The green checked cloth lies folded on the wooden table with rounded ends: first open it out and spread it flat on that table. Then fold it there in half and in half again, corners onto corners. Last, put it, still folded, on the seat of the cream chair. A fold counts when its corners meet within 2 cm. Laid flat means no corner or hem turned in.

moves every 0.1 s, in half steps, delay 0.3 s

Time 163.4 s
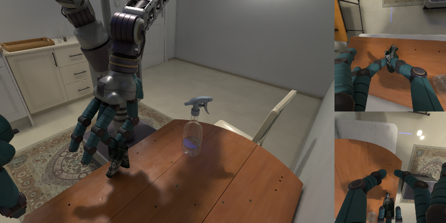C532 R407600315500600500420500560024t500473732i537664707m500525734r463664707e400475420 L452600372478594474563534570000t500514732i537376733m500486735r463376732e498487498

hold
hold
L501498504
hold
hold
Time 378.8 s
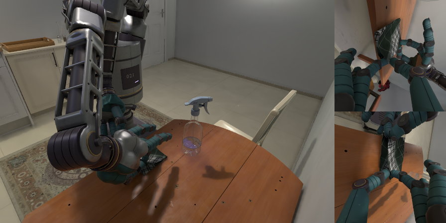C532 R475627371528575561549435558000t500484731i537624733m500512732r463624732e430518419 L451627397539538416534409475000t500512733i537375733m500484737r463376733e446489486

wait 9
R497498503t500507497i500505497m500490496r500505498 Lt500494497i500495497m500513494r500495497
Rt500500499i500521489m500499500r500521489 L499498501t500502498i500480489m500505496r500479489
R497496500t500493501i500527484m500508502r500532481 L500496500t500509499i500469481m500497497r500468481
R497494500t500491501i500526483m500511503r500528481 L499492499t500511499i500473482m500495498r500473482
R496494499t500491501i500519485m500511502r500517487 L499494499t500511500i500480485m500493500r500480485
R494496497i500514489m500506501r500510491 L496494499t500506500i500489491m500496500r500489491
R492498494t500498500m500502500 L493496498t500502500i500494495m500499500
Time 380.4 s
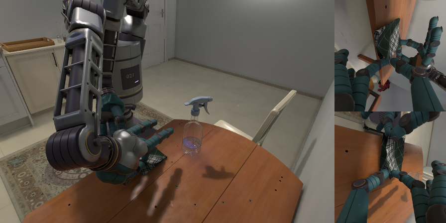C532 R475626371528575561549435558014t500478732i537654715m500520734r463656713e429518419 L451626397539538416535409475010t500520731i537345714m500482734r463345714e446488486

R490498493 L489496497
R490496490 L486498497r500497497
R492496491 L483498497
R492496489 L482498496
R489496489 L479496495
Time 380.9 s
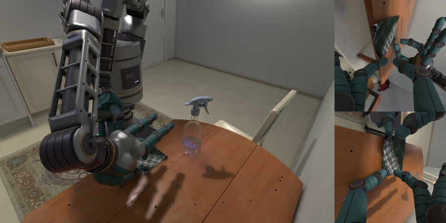C532 R473626368527575561549435558020t500474732i537665706m500523734r463664707e427521418 L449625396539538416534409475017t500524732i537336707m500479734r463339710e444488487

R486492486 L473494498e507504499
R486486486 L470490501e513502499
R485478484494500503500 L470488509e523506497
R485470487489498508500 L470484518e531506498
R486458491481498515500 L471482534e540506498
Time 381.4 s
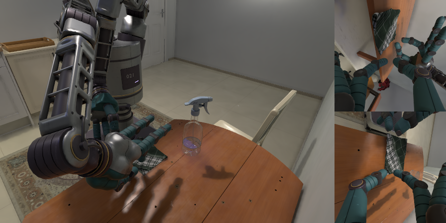C532 R470624364527575561549435558020t500474732i537665706m500523734r463664707e422528416 L443624395539538416534409475017t500524732i537336707m500479734r463339710e444488487

R487454496479496518500 L474482539e538506499
R492464500484496513500 L484490529e527506499
R493486501491498508500 L493498513
hold
L500502500
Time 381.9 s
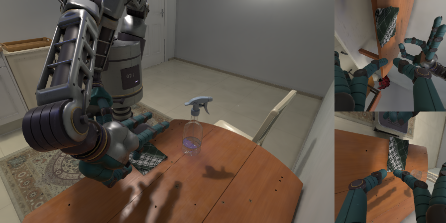C532 R466615361519584551554448567020t500474732i537664706m500523734r463664706e430507420 L437619401539538416535410475017t500524732i537336707m500479734r463339710e451489486

hold
R500498506
R500500506t500502500m500498500 L501500504t500503500m500496500
R508502514489496500500t500505500m500496500 L507498513501502499500t500509500m500491500
R519506529479492501500 L514498523503502497500t500513500m500487500
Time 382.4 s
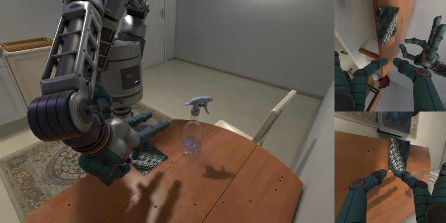C532 R466616361518585550554449567020t500474732i537664706m500523734r463664706e432506421 L437620401539538416534409475017t500524732i537336707m500479734r463339710e451489486

R532504544469488502500t500505500m500496500 L522494534506502497500e534488506
R532506550463486505500t500501500m500499500 L525496540506502497500e542488506
R533508551460484508500 L528494540507502496500e552490508
R535508553460482511500t500501500m500499500 L526494541507504496500e561494508
R533510551462482512500t500506498i500497503m500492497r500495504 L528496543507504496500e573500509
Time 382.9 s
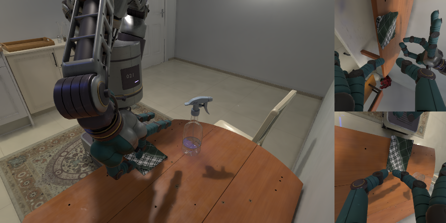C532 R471618367515592536550462578010t500480732i537664707m500518734r463664706e444485433 L440619407539540417532410472042t500536732i537336707m500466734r463339710e457487487

R535514550463484511500t500501500i500498502m500500501r500498502 L531496543507504496500e579504512
R528522543472488511500t500501500i500500499m500499500r500501499 L529494541510504496500e566494516
R522526531480492511500t500504499i500498502m500494498r500497503 L529492541510504496500e563486519
R514530520487496510500t500499501i500503497m500500501r500502498 L525492540510504496500e552480519
R511534514493498507500m500502501 L525494537510504496500e553484521
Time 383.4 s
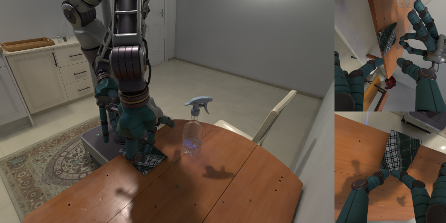C532 R479622378506600506540492591006t500482731i537662708m500516734r463662708e460465457 L447618417537545419528411463043t500537732i537336707m500466734r463339710e473486490

R507530510496500504500i500505495 L517496526509504494500e537490515
R504520504i500505496 L510498516504504493500e518494507
R500510503 L504500507502502493500e501496501
Ri500503497
hold
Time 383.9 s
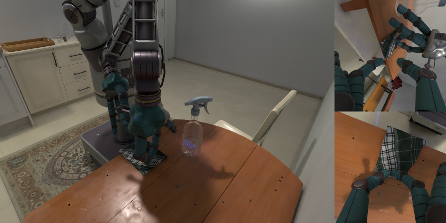C532 R481630380500600499539501592006t500481732i537663708m500516734r463664706e467469463 L453616425536550421522413455043t500537732i537336707m500466734r463339710e483482494

hold
hold
R500500500t500497500m500503500
R499500499
R497500497t500495500m500504500
R496500496t500497500 L500500503
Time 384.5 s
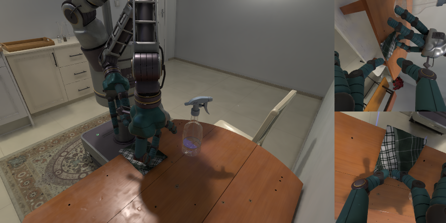C532 R481630380500600500539500592007t500481732i537665706m500516734r463664706e467469463 L453616425537550421521413455043t500537732i537336707m500466734r463339710e482482493

R496500496t500495500m500505500
R497500497t500498500m500503500
R497500497t500495500m500505500
R497500497t500497500m500502500
R496500496t500494500m500505500
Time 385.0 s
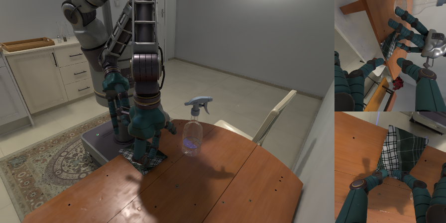C532 R481630379500600500539500592018t500475732i537665706m500522734r463664706e466470461 L452616425537550421521413455043t500537732i537336707m500466734r463339710e482482493

R497500497t500497500m500502500
R497500497t500494500m500506500
R497500497500500500500t500498500m500502500
R497500497t500494500m500506500
R499500496t500498500m500502500
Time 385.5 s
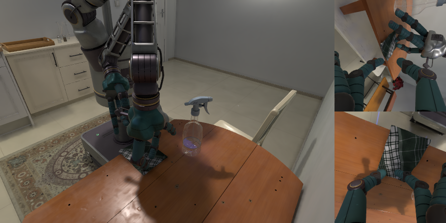C532 R480630378500600500539500592029t500470732i537665706m500527734r463664706e466470461 L452616425537550421521413455043t500537732i537336707m500466734r463339710e482482493

R499500496t500494500m500506500
R497498497t500498500m500502500
R497498497t500494500m500506500
R497500497t500498500m500502500
R497500497t500494500m500506500
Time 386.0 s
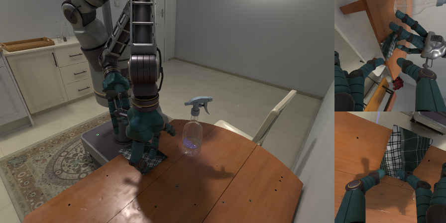C532 R479630376500600500539500592043t500463732i537665706m500534734r463664706e466471460 L452616425537550421521413455043t500537732i537336707m500466734r463339710e482482493

hold
R500500500
R499500501
R499496501
R499490501
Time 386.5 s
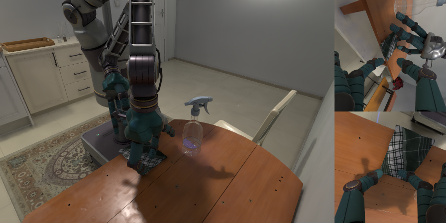C532 R479630375500600500539500592054t500458732i537665706m500540735r463664706e465471459 L452616425537550421521413455043t500537732i537336707m500466734r463339710e482482493

R500482503
R500474503
R500468503
R500468503
R500480503
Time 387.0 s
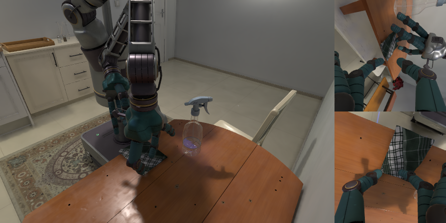C532 R479627375501600500539500592056t500457732i537665706m500541735r463664706e465469460 L452616425537550421521413455043t500537732i537336707m500466734r463339710e482482493

hold
hold
hold
hold
R486494497501484499500t500506500m500495500 L507486504508496506500
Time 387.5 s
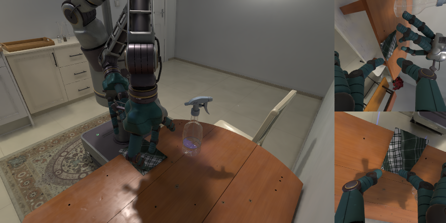C532 R479622375500600500539500592056t500457732i537665706m500541735r463664706e464467461 L452616425537550421521413455043t500537732i537336707m500466734r463339710e482482493

R472490491504466496500 L517472506518490513500
R456484484507452493500m500495500 L525456506527486516500
R452484485507446490500t500503499i500499501m500497499r500499501e447488454 L528454506532484519500
R452484485506446489500t500501500m500498500r500500501 L531456500532484522500
R458486491504446490500m500499500 L534462495532484524500e558434569
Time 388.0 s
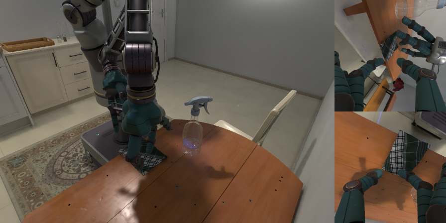C532 R475621373501600502525498597047t500461732i537665706m500537735r463664706e458464457 L455613425537557427527418450043t500537732i537336707m500466734r463339709e487473499

R465488495503450492500e466494474 L541476485529486527500
R472490500502452493500e479496484 L547488474528488529500
R477496508502454493500i500501499e479494487 L553502465525490531500
R483496511500456494500e483494491 L554508458525490534500
R483498514500460494500e496498499 L553512457524492536500
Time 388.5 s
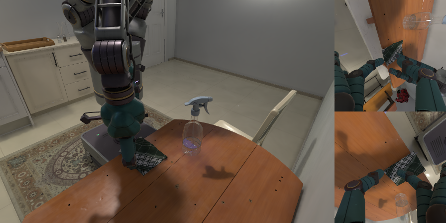C532 R465617370507599508473494596044t500463732i537664707m500535734r463664707e448461449 L464606424531583453550444434043t500537732i537336707m500466734r463339709e501458514

R488500517500462494500e496498499 L553516454522492534500
R491504517499468496500 L549522455519494529500
R494508517500472497500 L539530457518496524500
R496510518500478497500 L527536459514498520500
R500514523501482499500 L522542462510500516500
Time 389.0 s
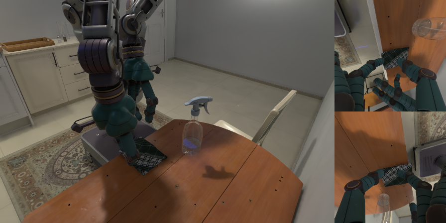C532 R461617373509599510442497581044t500463732i537665706m500535734r463664707e444458449 L475608415510596474566474429043t500537732i537336707m500466734r463339709e517470518

R502518525501486499500 L517546463507502513500
R505518526500488500500e520514503 L515546463507502510500
R504518521500490500500e527516507 L512542466507502510500
R505516520501492501500e527518507 L507534473504502507500
Re517514503 L507520487500500503500
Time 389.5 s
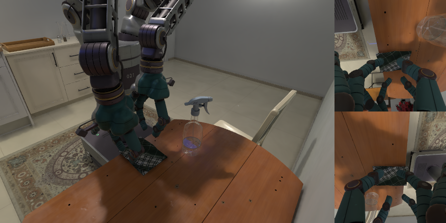C532 R461621378509599511428499570044t500463732i537665706m500535734r463664707e444458448 L480618405493599488568496427043t500537732i537336707m500466734r463339709e521492511

R501502507500498500500 L501508496
R500498503
hold
hold
R507512502501504501500 L499512501
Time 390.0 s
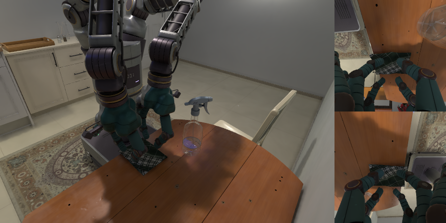C532 R462623380508599511425498566044t500463732i537665706m500535734r463664707e447459450 L481624400488599493567503426043t500537732i537336707m500466734r463339709e520500508

R511524500501506501500 L496522501500498500500
R511534500 L496532501500496500500e500526497
R506532500500502503500 L499530501
R501522501499502501500 L497522503
R500514503 L499512501497500500500
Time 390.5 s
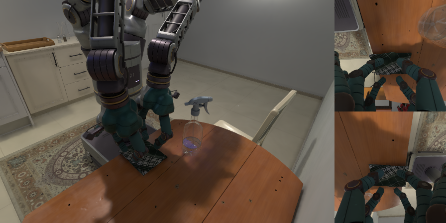C532 R464627380508599512427497568044t500463732i537665706m500535734r463664707e449463448 L481627400489599492568502427043t500537732i537336707m500466734r463339709e519501507

L500506503
hold
hold
hold
L500502503
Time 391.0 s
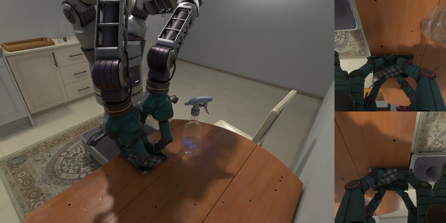C532 R464630380507599512427497569044t500463732i537665706m500535734r463664707e450465448 L480631400489599491569501427043t500537732i537336707m500466734r463339709e520504507

R500502503t500499499
hold
hold
hold
hold
R499502501t500502500i500497503m500495499r500498501 L500502503
